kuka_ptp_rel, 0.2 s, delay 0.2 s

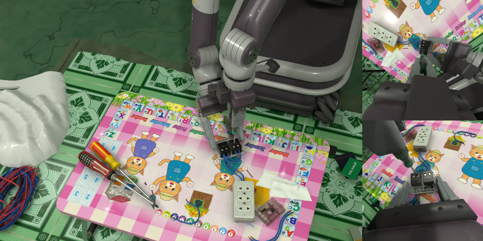R joints -5 47 82 30 -48 -33 -159, 541 -53 276, 60 47 -65, 61 -79 0, 67. L joints -24 55 25 50 0 45 -30, 551 -27 386, 6 -2 -100, -81 -59 -4, 17. Torso joints 256. Camera 1347 201 1429, -56 -26 -78, -34 94 -7

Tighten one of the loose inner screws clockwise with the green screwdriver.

R: GRIP(54.7)
L: PTP_REL {A1 -0.01, A2 0.53, A3 -0.58, A4 -0.25, A5 0.13, A6 0.73, A7 -23.94}
L: GRIP(0.2)
